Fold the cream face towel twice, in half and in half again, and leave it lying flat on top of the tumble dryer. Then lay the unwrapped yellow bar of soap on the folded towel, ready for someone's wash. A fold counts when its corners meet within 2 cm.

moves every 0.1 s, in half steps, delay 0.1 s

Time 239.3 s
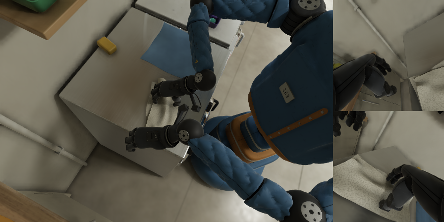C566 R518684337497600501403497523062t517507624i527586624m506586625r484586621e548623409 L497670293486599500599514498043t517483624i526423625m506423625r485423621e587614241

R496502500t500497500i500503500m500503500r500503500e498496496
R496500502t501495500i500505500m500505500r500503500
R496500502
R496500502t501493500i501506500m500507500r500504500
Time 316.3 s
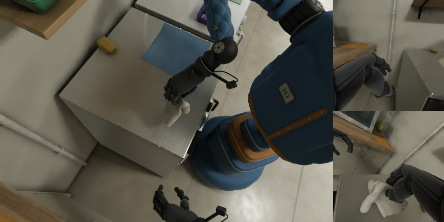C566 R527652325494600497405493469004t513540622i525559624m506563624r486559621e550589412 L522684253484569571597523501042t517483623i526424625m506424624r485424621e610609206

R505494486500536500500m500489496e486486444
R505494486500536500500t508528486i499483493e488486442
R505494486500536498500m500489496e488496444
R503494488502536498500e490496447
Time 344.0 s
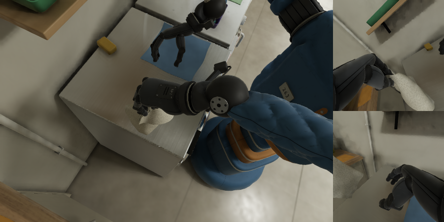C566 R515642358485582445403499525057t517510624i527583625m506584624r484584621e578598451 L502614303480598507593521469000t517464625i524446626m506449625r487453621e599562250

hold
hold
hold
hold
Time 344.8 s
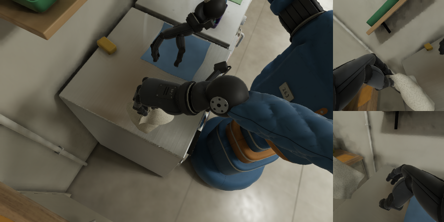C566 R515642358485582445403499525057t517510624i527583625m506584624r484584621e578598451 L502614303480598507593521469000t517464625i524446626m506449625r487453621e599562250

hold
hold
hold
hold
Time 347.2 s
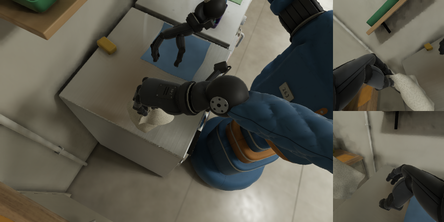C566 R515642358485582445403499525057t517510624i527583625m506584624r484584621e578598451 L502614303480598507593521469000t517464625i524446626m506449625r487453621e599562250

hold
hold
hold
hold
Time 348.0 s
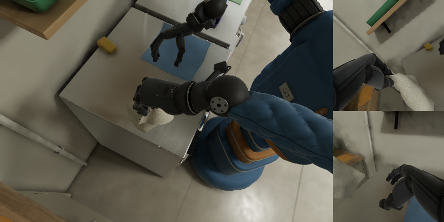C566 R515642358485582445403499525057t517510624i527583625m506584624r484584621e578598451 L502614303480598507593521469000t517464625i524446626m506449625r487453621e599562250

hold
hold
hold
hold
hold
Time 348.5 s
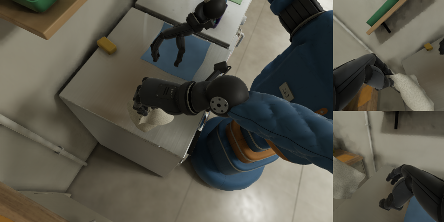C566 R515642358485582445403499525057t517510624i527583625m506584624r484584621e578598451 L502614303480598507593521469000t517464625i524446626m506449625r487453621e599562250

hold
R502496498
R500496496498498500500 L506498499500502500500
R501498494498494500500 L510498497e495510489
R499502492496492500500 L517500496500502500500e498510482
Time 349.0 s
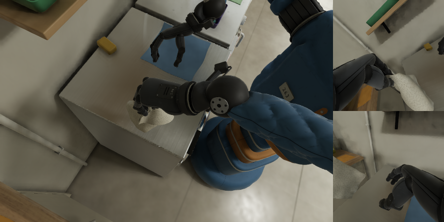C566 R515642358486581444403500524057t517510624i527583625m506584624r484584621e578598451 L502614303480598507593521469000t517464625i524446626m506449625r487453621e600562249

R496504485494488499500 L521500492500504500500e500508478
R492504481490484499500 L527502495500506500500e503508472
R488506479488480499500 L529502493500506500500e503510468
R487510474488476499500 L533502493500506500500e507504471
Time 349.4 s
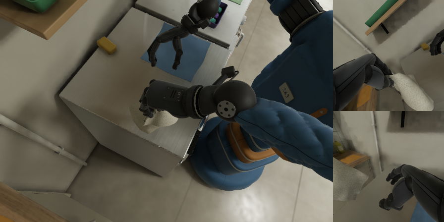C566 R513643354494578437401502511057t517510624i527583625m506584624r484584621e577599450 L507615302480598508591521465000t517464625i524446626m506449625r487453621e601563243

R487512470488472499500e481508490 L535504492500506500500
R485510468486470499500 L537504492500508500500
R483512470484470496500 L537504492500508498500e511504471
R483510470484472498500e470502477 L531502491500506498500e505512470
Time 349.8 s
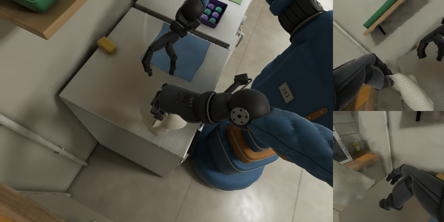C566 R510647347511571430401504489057t517510624i527584625m506584624r484584621e573600447 L514616301481598509589521461000t517464625i524446626m506449625r487453621e604561237

R485510472486474501500e470516477 L527502493500504500500e503514474
R485510472486476499500e469528475 L525502495500504500500e504508480
R485510470486474499500 L523500496500504500500
R485510470486472499500 L519500496500504500500
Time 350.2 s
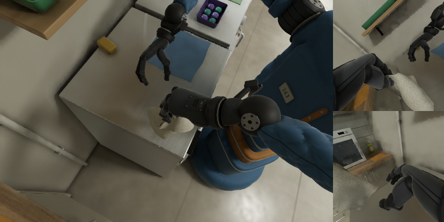C566 R506649341526563427405503469057t517510624i527584625m506584624r484584621e567605442 L519617300481598509588521458000t517464625i524446626m506449625r487453621e606562232

R485510468486472499500 L515502496
R487510468484474500500 L512500497500502500500
R489508471486476501500
R491506475488478499500
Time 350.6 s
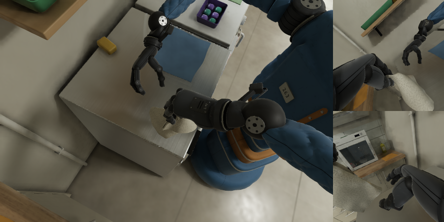C566 R503652335541554427413500451057t517510624i527584625m506584624r484584621e560615434 L521618299481598509588521457000t517464625i524446626m506449625r487453621e607562231

R492504477490482499500
R494504483492486499500e481534466
R497502488494492499500e489530475
R499500492498496500500e494520483
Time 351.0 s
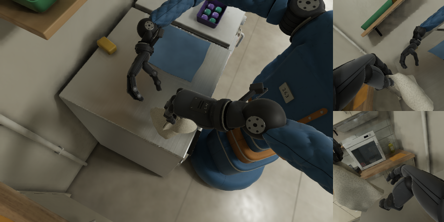C566 R501653331550549429419498442057t517510624i527584625m506584624r484584621e556622428 L521618299481598509588521457000t517464625i524446626m506449625r487453621e607562231

Re495508489
R504498498500498500500
hold
hold
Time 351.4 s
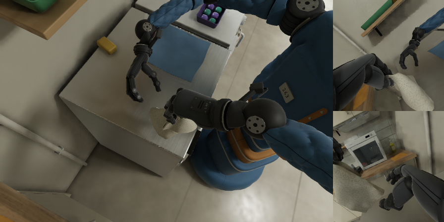C566 R501653331551549429420497440057t517510624i527584625m506584624r484584621e556623427 L521618299481598509588521457000t517464625i524446626m506449625r487453621e607562231

hold
hold
hold
hold
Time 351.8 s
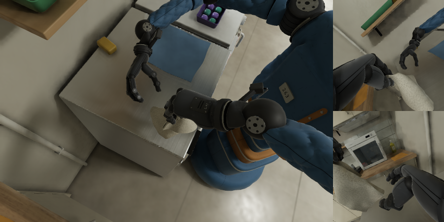C566 R501653331551549429420497440057t517510624i527584625m506584624r484584621e556623427 L521618299481598509588521457000t517464625i524446626m506449625r487453621e607562231

hold
hold
hold
hold
hold
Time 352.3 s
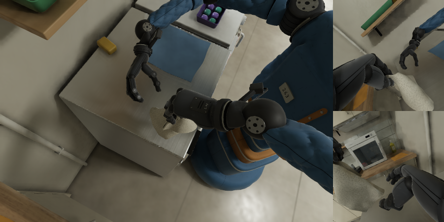C566 R501653331551549429420497440057t517510624i527584625m506584624r484584621e556623427 L521618299481598509588521457000t517464625i524446626m506449625r487453621e607562231

hold
hold
hold
hold
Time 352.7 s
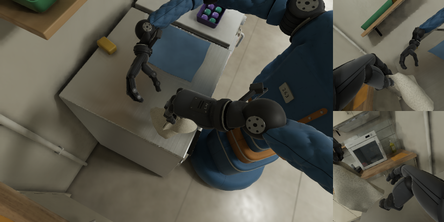C566 R501653331551549429420497440057t517510624i527584625m506584624r484584621e556623427 L521618299481598509588521457000t517464625i524446626m506449625r487453621e607562231

hold
hold
R513502487497514510500
R525506476494526519500e527516533
R531508471492532521500
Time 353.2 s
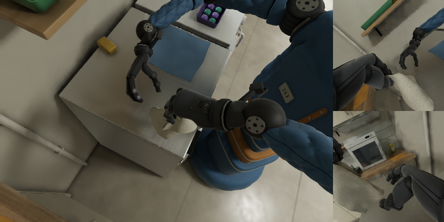C566 R502654329544550425416493446057t517510624i527584625m506584624r484584621e559624431 L521618299481598510588521457000t517464625i524446626m506449625r487453621e607562231

R527508469492530519500
R524512466495518514500
R518512466
R514514467 L502498498
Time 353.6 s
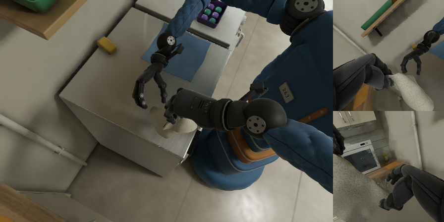C566 R506657322524551417410480462057t517510624i527584625m506584624r484584621e560625433 L521618299481598509588521457000t517464625i524446626m506449625r487453621e607562230

R511512473
R508508483
hold
hold
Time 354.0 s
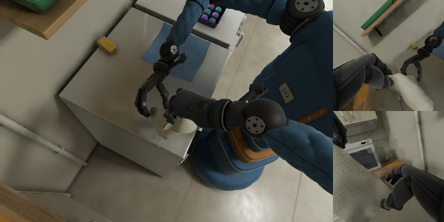C566 R508660318524551417410480462057t517510624i527584625m506584624r484584621e559626430 L521618299481598509588521457000t517464625i524446626m506449625r487453621e607562231

Rt500504500i500497500m500497500r500497500
Rt500505500i500495500m500495500r500495500
hold
Rt500508500i500496500m500499500
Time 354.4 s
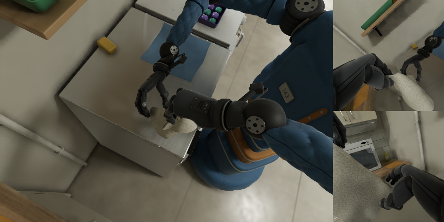C566 R508660318524551417410480462050t517513624i527580625m506580624r484580621e559626430 L521618299481598509588521457000t517464625i524446626m506449625r487453621e607562231

Rt500501500i500499500m500499500
Rt500506500i500496500m500498500
Rt500501500i500497500r500497500
Rt500504500i500495500m500495500r500495500
Rt500504500i500495500r500495500
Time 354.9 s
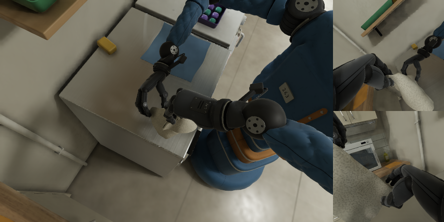C566 R508660318524551417410480462041t517519624i526575625m506578624r485578621e559626430 L521618299481598509588521457000t517464625i524446626m506449625r487453621e607562230

Rm500495500r500495500
Rt500499500i500499500m500500501r500495500
Rt501511498i499493499m500497500r501493500
Rt502523494i499487497m500493498
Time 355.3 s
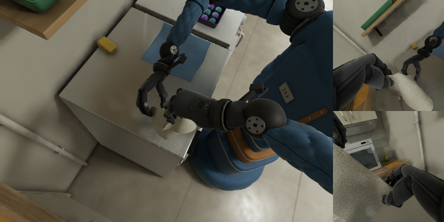C566 R508660318524551417410480462034t517522624i526571625m506574625r485571621e559626430 L521618299481598509588521457000t517464625i524446626m506449625r487453621e607562230

Rt503532489i499482495m500489497r500496500
Rt502526490i499485495m500490497r500496500
Ri499488496m500492498r500495500
Rt502517493i499487496r500495500
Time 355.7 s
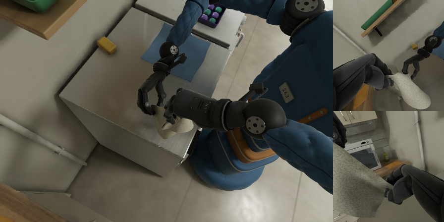C566 R508660318524551417410480462004t518542619i525561623m506563622r486565621e559626430 L521618299481598509588521457000t517464625i524446626m506449625r487453621e607562230

Rt502517492i499485495m500495499r500496500
Rt502518492i499484495m500494499r500497500
Ri499483494r500497500
Rt502519491i499482494m500493498r500497500
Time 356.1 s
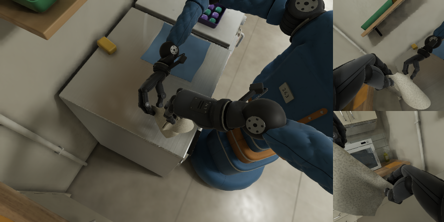C566 R508660318524551417410480462002t518542620i525562624m506561623r486560621e559626430 L521618299481598509588521457000t517464625i524446626m506449625r487453621e607562230

Rt502520491
Ri498482494m500493498r500498500
Rt502521490i498481493
Rt503522490m500492498r500498500
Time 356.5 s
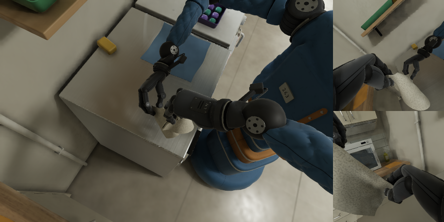C566 R508660318524551417410480462002t518542620i525561624m506560623r486558621e559625430 L521618299481598509588521457000t517464625i524446626m506449625r487453621e607562231

Ri498480492m500492497
Rt503523489r500498500
Ri498479492m500492496
hold
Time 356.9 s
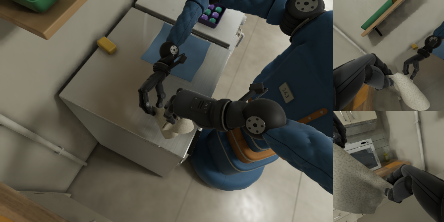C566 R508660318524551417410480462002t518542621i525561625m506560624r487555621e559625430 L521618299481598509588521457000t517464625i524446626m506449625r487453621e607562231

hold
Rr500499500
Rt503524488
Rm500491496
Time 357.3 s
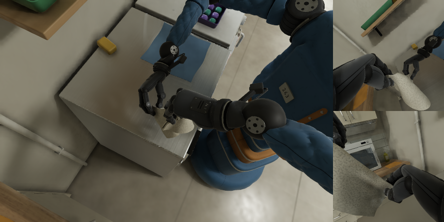C566 R508660318524551417410480462002t518542621i525561625m506560624r487555621e559626430 L521618299481598509588521457000t517464625i524446626m506449625r487453621e607562231

hold
hold
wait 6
Re502516496
Re504524496
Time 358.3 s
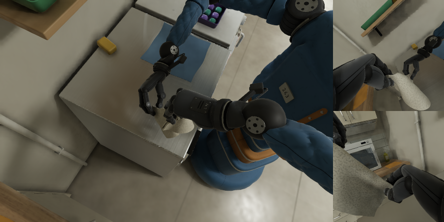C566 R508660318524551417410480462002t518542621i525561625m506559624r487554621e559626430 L521618299481598509588521457000t517464625i524446626m506449625r487453621e607562231

Re506526497
Re506526497
Re507528495
R504498500e508528497
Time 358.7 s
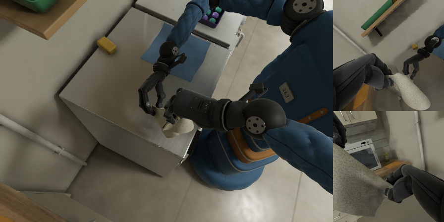C566 R508660318524551417410480462002t518542621i525561625m506559624r487554621e560630430 L521618299481598509588521457000t517464625i524446626m506449625r487453621e607562231

R503496512508506501500e505500509 L496500504
R501496528514512501500e502464520 L487502509
R500494536516516502500e503452524 L485504510
R504494537516516502500e510470523 L485504510500500502500
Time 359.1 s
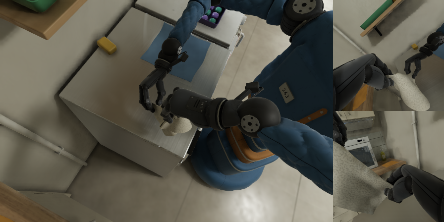C566 R507660322519556419408482466002t518542621i525561625m506559624r487554621e562629433 L519618300481598509588521457000t517464625i524446626m506449625r487453621e606563232

R506494537518516502500 L483506510
R508492543522518502500 L481506512502500502500
R507488549524520503500 L478508514
R508484553524522503500 L476510514
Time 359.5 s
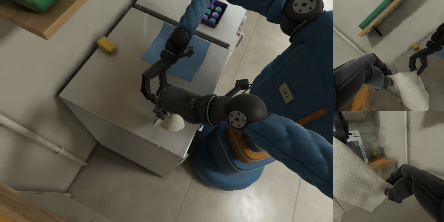C566 R507659333506569428404485478001t518542621i525561625m506560624r487554621e567625441 L513621303480597510587522457000t517464625i524446626m506449625r487453621e601566236

R510482553524522503500 L474514515500500502500
R514482554526524503500 L474516515502500504500
R515480552526524503500 L474518515
R515476548526522503500i498479491 L474522515
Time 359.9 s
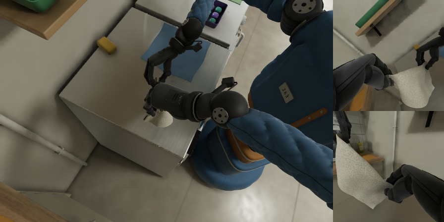C566 R509656346493581442401486493001t517542621i525561625m506560624r487554621e572620446 L507625307479597511587524457000t517464625i524446626m506449625r487453621e596571241

R513478544528522501500 L472526517500500502500
R514478540528524501500 L472528517
R512480535528524503500m500491496 L472530515502500502500
R511482529528524503500 L474534515502500504500
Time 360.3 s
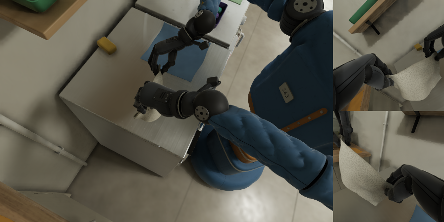C566 R511653355484590459401485506001t517542621i525561625m506560624r487554621e572618447 L501630311478597511587524457000t517464625i524446626m506449625r487453621e593576245

R508484523526522503500 L476536516
R506488519526522501500 L476536516
R502494516526522501500 L474536515502500502500
R501498512524520503500e466500464 L476538516e480568520
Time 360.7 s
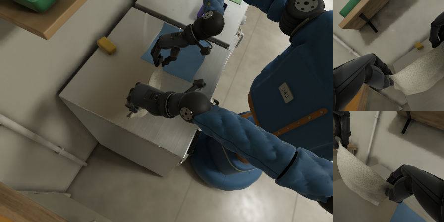C566 R512650362477596483404480522001t516543621i525561625m506560624r487554621e566618441 L493640315477597512587526457000t517464625i524446626m506449625r487453621e587586252

R499500510522520502500 L478538514e482572520
R497500508522520502500 L481536510500500502500e488562523
R497502508520518502500 L483532512500500504500e489558527
R497506506518516502500 L483532510e491556531
